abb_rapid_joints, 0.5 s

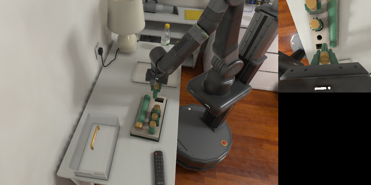R joints 11 27 108 -1 44 -53, 409 -138 154, -1 -1 -100, 67 -75 0, 28. Torso joints 445. Base. Camera 865 370 945, -36 -52 -77, -83 56 1
MoveAbsJ [11.3,27.4,108.4,-0.6,44.4,-52.6], vmax, fine, tool0;
g_MoveTo 28.2;
Set_torso [445.3];
Set_base [0.0,0.0,0.0];

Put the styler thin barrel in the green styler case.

MoveAbsJ [5.6,30.2,110.5,-0.3,39.6,-47.2], vmax, fine, tool0;
g_MoveTo 0.0;
